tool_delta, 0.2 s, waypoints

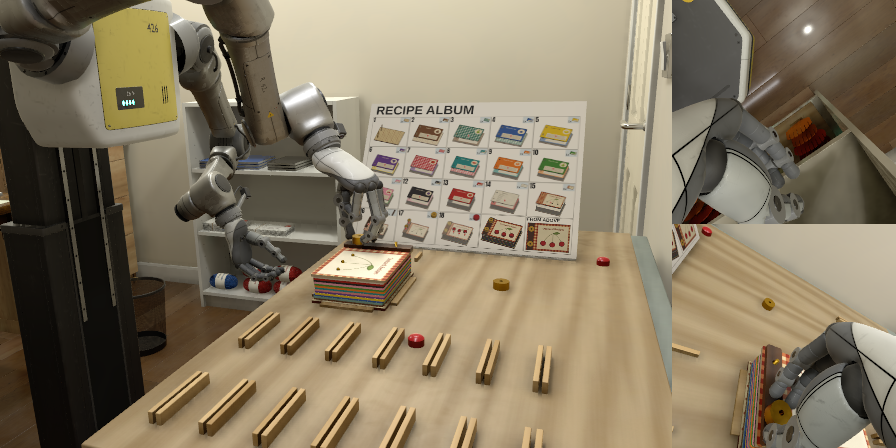R 30 275 998, 0 100 -1, 74 0 -67, 23, tips 15 31 134, 26 71 136, 6 70 135, -11 46 60. L -150 446 1364, 87 34 -34, 32 -94 -12, 14, tips 16 -36 134, 25 -66 136, 6 -66 135, -11 -67 131. Base. Camera 1198, -1 25 97, 100 4 0

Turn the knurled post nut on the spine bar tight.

R499500500500501445503t499499500i500501500m500501500r500499502 L500500500500500500499t500500500m500500500 B500500500
